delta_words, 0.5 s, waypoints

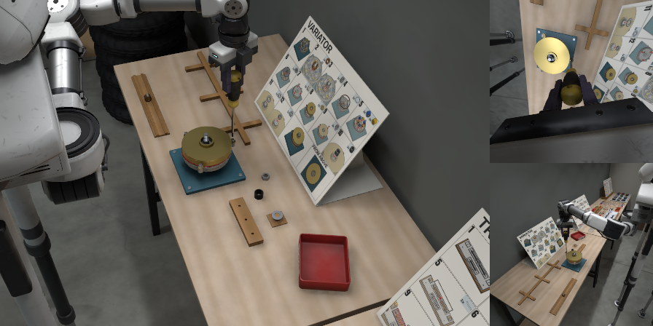R -6 887 1119, 0 100 0, 71 0 70, 31. Base. Camera 1982, 2 72 70, 100 -3 0

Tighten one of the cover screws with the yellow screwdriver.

R down 1 near 3 ccw 67 close 31 B500500500
